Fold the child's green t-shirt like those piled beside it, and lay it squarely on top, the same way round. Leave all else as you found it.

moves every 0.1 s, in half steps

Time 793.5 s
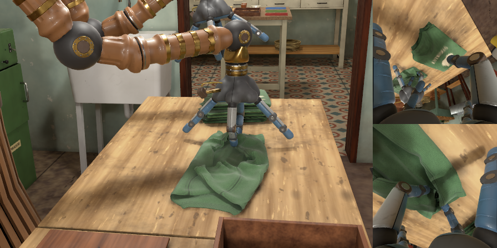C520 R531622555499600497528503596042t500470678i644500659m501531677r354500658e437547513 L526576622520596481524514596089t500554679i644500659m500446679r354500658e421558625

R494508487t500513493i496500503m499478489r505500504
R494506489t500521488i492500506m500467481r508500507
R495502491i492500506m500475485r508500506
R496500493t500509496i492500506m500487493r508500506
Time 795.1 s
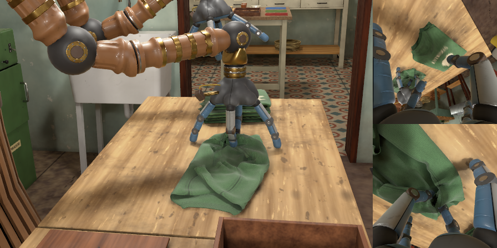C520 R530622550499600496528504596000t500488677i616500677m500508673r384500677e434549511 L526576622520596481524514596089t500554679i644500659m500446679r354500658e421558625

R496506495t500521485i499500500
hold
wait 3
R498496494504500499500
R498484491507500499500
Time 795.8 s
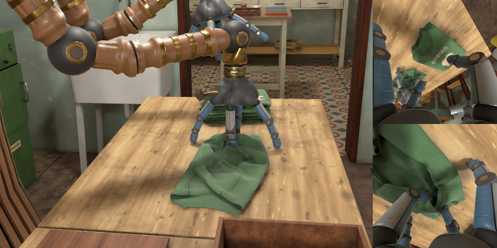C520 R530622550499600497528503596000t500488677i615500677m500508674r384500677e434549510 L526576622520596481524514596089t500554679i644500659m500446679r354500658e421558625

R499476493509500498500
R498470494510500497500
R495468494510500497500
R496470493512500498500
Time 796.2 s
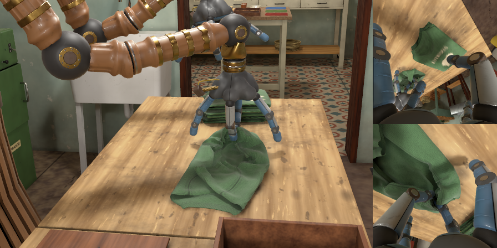C520 R530616549501600505528495596000t500488677i615500677m500508674r384500677e431551508 L526576622520596481524514596089t500554679i644500659m500446679r354500658e421558625

R498472488513500497500
R497474487513500497500
R493474485513500497500
R493474485514500499500
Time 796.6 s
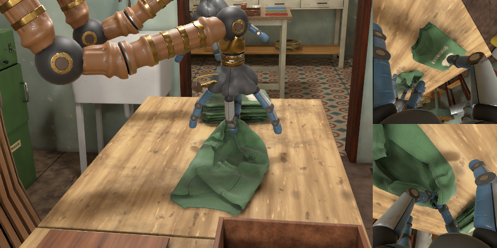C520 R529610547504599514528485595000t500488677i615500677m500508674r384500677e427554505 L526576622520596481524514596089t500554679i644500659m500446679r354500658e421558625

R493474482516500497500
R492476481515500496500
R491476479516500497500
R490476475516500497500
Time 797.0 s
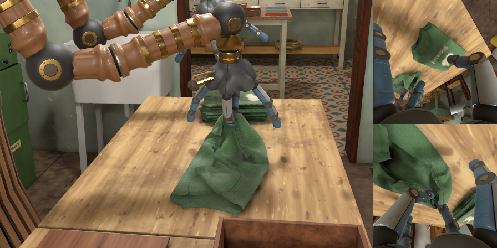C520 R528605543506596526527474593000t500488677i615500677m500508674r384500677e423556502 L526576622520596481524514596089t500554679i644500659m500446679r354500658e421558625

R491476474517500496500
R491476474517500496500
R490476469517500496500
R489476468517500496500
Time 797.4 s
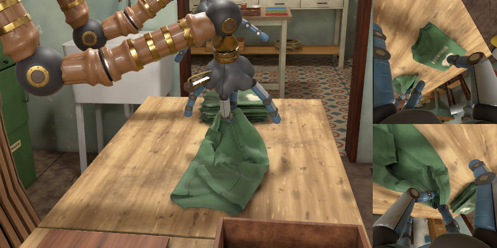C520 R526600539509593536526463589000t500488677i615500677m500508674r384500677e418558499 L526576622520596481524514596089t500554679i644500659m500446679r354500658e421558625

R488476463517500496500
R488476463519500498500
R487480462519500498500
R484484459517500496500
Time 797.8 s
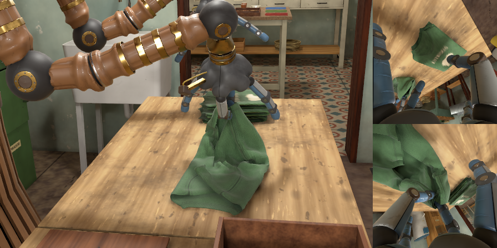C520 R524594530512586550525449582000t500488677i615500677m500508674r384500677e414560496 L526576622520596481524514596089t500554679i644500659m500446679r354500658e421558625

R486490457517500496500
R487494456517500496500
R485498453519500498500
R483498454517500496500
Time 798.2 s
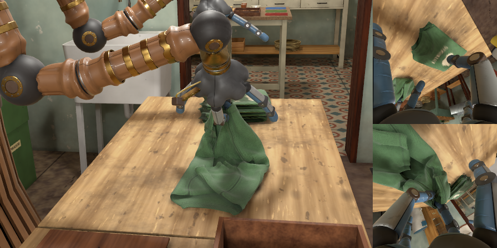C520 R521593521515578561523437574000t500488677i615500677m500508674r384500677e410561493 L526576622520596481524514596089t500554679i644500659m500446679r354500658e421558625

R489498470510500497500
hold
hold
hold
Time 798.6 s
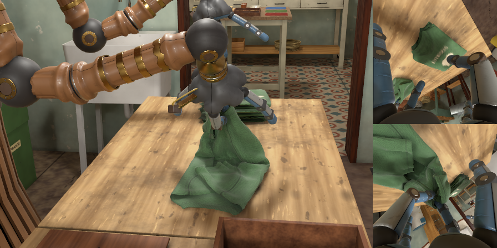C520 R520592517516575564522434572000t500488677i615500677m500508674r384500677e408561492 L526576622520596481524514596089t500554679i644500659m500446679r354500658e421558625

hold
hold
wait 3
R498500501
R494498489504500499500
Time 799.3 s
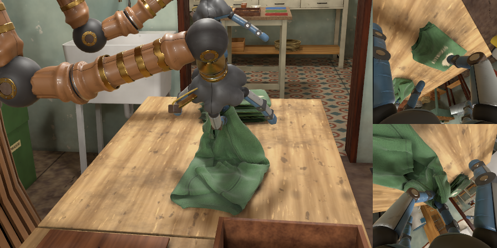C520 R520592518516575564522434572000t500488677i615500677m500508674r384500677e408561492 L526576622520596481524514596089t500554679i644500659m500446679r354500658e421558625

R487498469513500497500
R483500454516500497500
R483502451516500497500
R486504452513500497500
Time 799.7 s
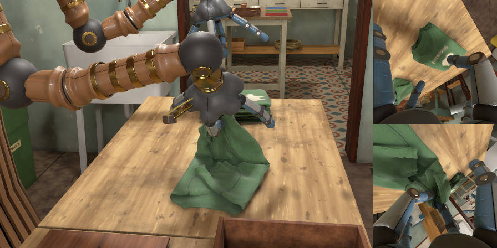C520 R517592509517568572521427564000t500488677i615500677m500508674r384500677e407562490 L526576622520596481524514596089t500554679i644500659m500446679r354500658e421558625

R486508455510500497500
R484514459509500498500
R484520461507500499500
R485524466507500499500
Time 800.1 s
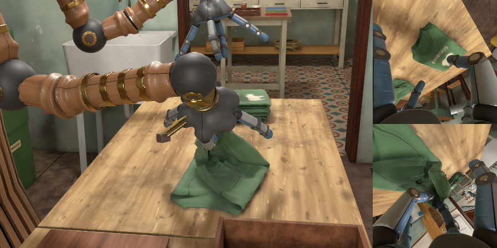C520 R514596500518562576520422559000t500489677i615500677m500508674r384500677e406562487 L526576622520596481524514596089t500554679i644500659m500446679r354500658e421558625

R486526467506500498500
R487526469504500499500
R489522470
R490520472502500499500
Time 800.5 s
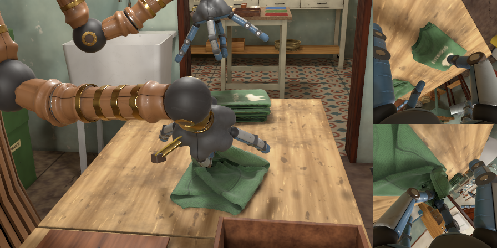C520 R512601494519559579519419556000t500489677i615500677m500508674r384500677e406562486 L526576622520596481524514596089t500554679i644500659m500446679r354500658e421558625

R491520476
R492522478
R489522478500500500500
R489522480
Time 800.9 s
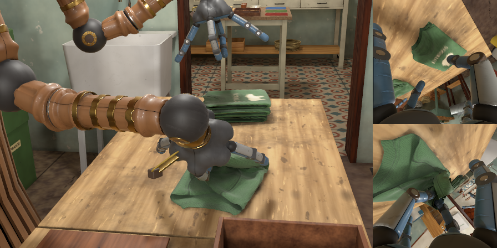C520 R510606488519558579518419555000t500489677i615500677m500508674r384500677e406561484 L526576622520596481524514596089t500554679i644500659m500446679r354500658e421558625

R491518486
R494512489
R496504495
hold
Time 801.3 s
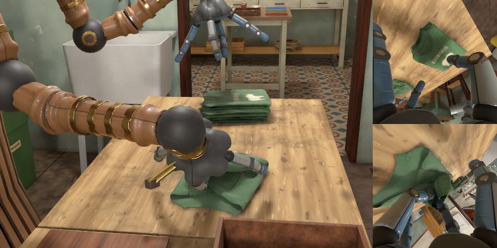C520 R509609486519558579519419555000t500489677i615500677m500508674r384500677e407561484 L526576622520596481524514596089t500554679i644500659m500446679r354500658e421558625

hold
hold
hold
R499500496
R498502491496500501500
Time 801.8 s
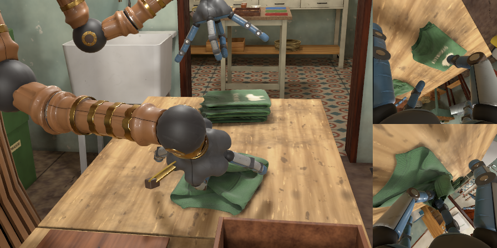C520 R509610485519558579519419555000t500489677i615500677m500508674r384500677e407561484 L526576622520596481524514596089t500554679i644500659m500446679r354500658e421558625

R497504490491500502500
R495504488491500502500
R495506488491500502500
R495506488491500502500
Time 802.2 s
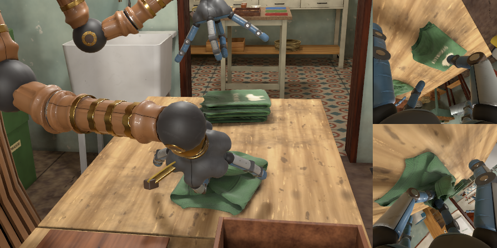C520 R509611483518563575520423560000t500489677i615500677m500508674r384500677e407561483 L526576622520596481524514596089t500554679i644500659m500446679r354500658e421558625

R495504488491500502500
R496502493493500501500
R497500497
hold
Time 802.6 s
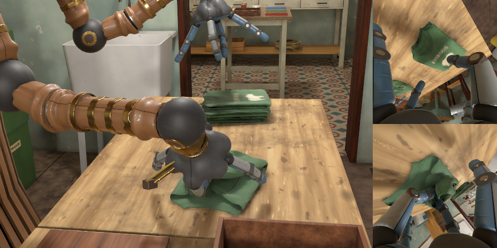C520 R508612481517567572521426564000t500489677i615500677m500508674r384500677e407561483 L526576622520596481524514596089t500554679i644500659m500446679r354500658e421558625

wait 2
Rt500518487i503500499m500476482r497500499
Rt500508494i513500493m500489493r486500493
Rt500496500i525500485m500505502r483500491
Rt500492502m500512504r480500487
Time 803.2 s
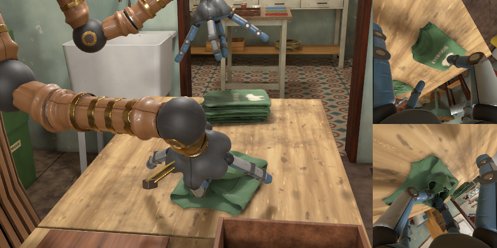C520 R508612481517567572521426564005t500486677i633500667m500510675r370500670e407561483 L526576622520596481524514596089t500554679i644500659m500446679r354500658e421558625

Rt500492503i514500490m500513505r484500489
Rt500495502i509500493r487500490
R497498500t500494501m500508502
R496500495m500505500
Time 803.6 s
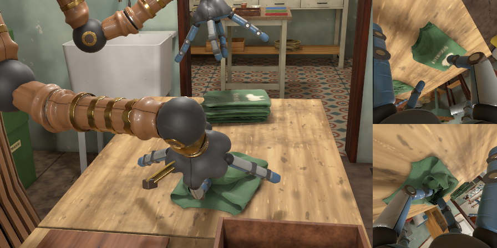C520 R508612480517567572521426564026t500477679i646500658m500523679r355500658e407561483 L526576622520596481524514596089t500554679i644500659m500446679r354500658e421558625

R495498491t500496500i501500499m500504500
R495496488t500495500m500505500
R496492483
R494488477t500494500m500506500
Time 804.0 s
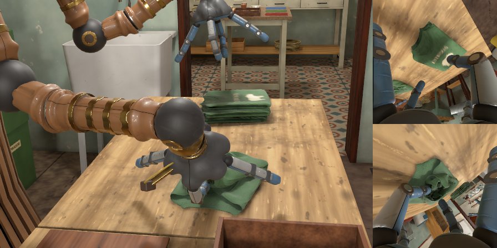C520 R508611477517567572520426564037t500471679i646500657m500528679r354500658e407561483 L526576622520596481524514596089t500554679i644500659m500446679r354500658e421558625

R491482471t500497500m500504500
R490474466t500495500m500506500
R492468468
R491468474t500495500m500506500
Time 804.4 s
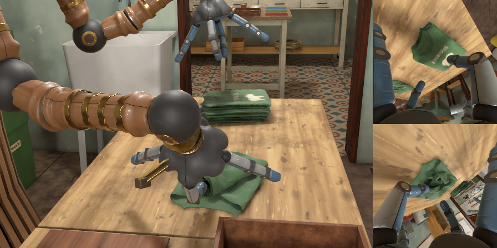C520 R506607471518567572521426564047t500466679i646500657m500533679r354500658e409560480 L526576622520596481524514596089t500554679i644500659m500446679r354500658e421558625

R492468478m500504500
R495470481t500495500m500505500e519494498
R497476487e517496499
hold
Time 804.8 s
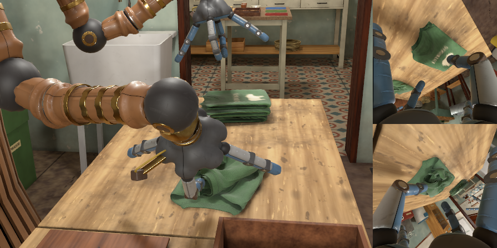C520 R505600466518567572521426564059t500461679i646500657m500539679r354500658e411560480 L526576622520596481524514596089t500554679i644500659m500446679r354500658e421559625

hold
hold
hold
R498504507497502500500
R499510514497504500500
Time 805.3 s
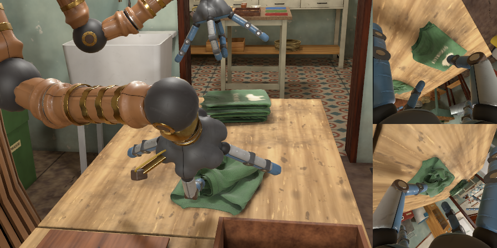C520 R505601467518567572521426564060t500460679i646500657m500540679r354500658e410560480 L526576622520596481524514596089t500554679i644500659m500446679r354500658e421559625

R497514521496506498500
R499514524496508498500
R500516526496508498500
R503516526496508498500
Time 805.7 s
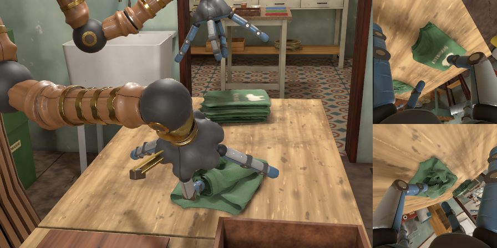C520 R506605471522569569524428565060t500460679i646500657m500540679r354500658e405562483 L526576622520596481524514596089t500554679i644500659m500446679r354500658e421559625

R504518527496508498500
R506518529496506498500
R508516532497504497500
R511512532
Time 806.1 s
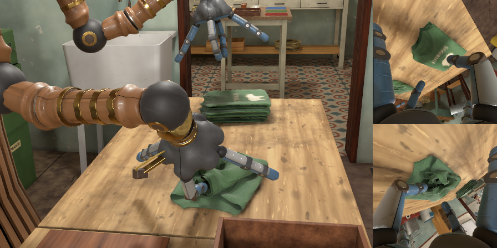C520 R507608477525571566526430566060t500460679i646500657m500540679r354500658e401563486 L526576622520596481524514596089t500554679i644500659m500446679r354500658e421559625

R513508531
R513506528
R513504525
R513500523
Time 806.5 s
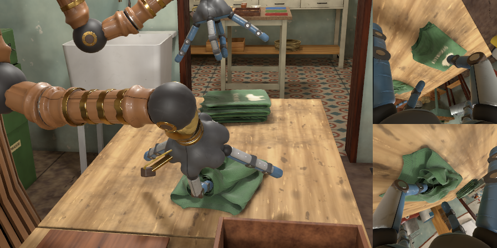C520 R511611484526571566526429566060t500460679i646500657m500540679r354500658e401563487 L526576622520596481524514596089t500554679i644500659m500446679r354500658e421559625

R511498520
R508498516
R503498510
hold
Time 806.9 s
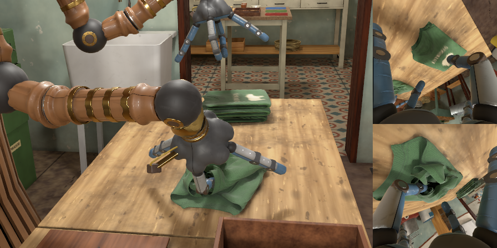C520 R513611488526571566526430566060t500460679i646500657m500540679r354500658e401563488 L526576622520596481524514596089t500554679i644500659m500446679r354500658e421559625

hold
hold
R504498499
R510498500
R516496500
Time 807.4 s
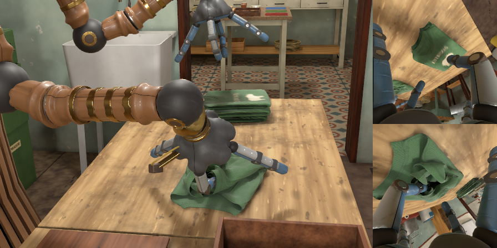C520 R514611487526571566526429566060t500460679i646500657m500540679r354500658e402563488 L526576622520596481524514596089t500554679i644500659m500446679r354500658e421559625

R517494499
R518494500
R520496499
R522496498
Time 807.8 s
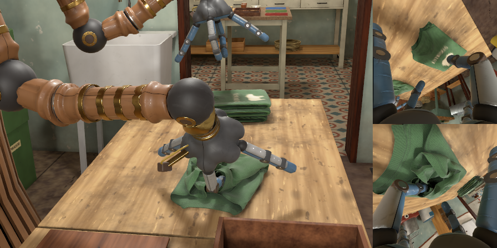C520 R519610487526571566526429566060t500460679i646500657m500540679r354500658e407562487 L526576622520596481524514596089t500554679i644500659m500446679r354500658e421559625

R522496495
R521496493
R521496491
R520496489
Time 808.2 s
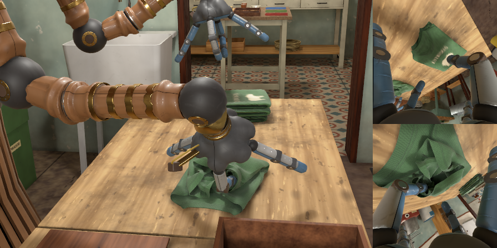C520 R524610486526571566526429566060t500460679i646500657m500540679r354500658e412560485 L526576622520596481524514596089t500554679i644500659m500446679r354500658e421559625

R520494489
R515496490
R515498490
R514498491
